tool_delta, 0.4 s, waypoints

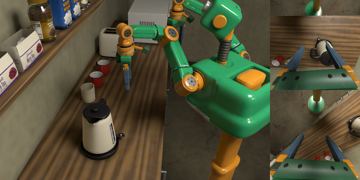R 194 518 1139, 0 100 0, -80 0 -60, 80. L -27 581 903, 5 100 -1, -5 0 -100, 77. Camera 903, 0 57 82, 100 0 0

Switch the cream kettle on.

done
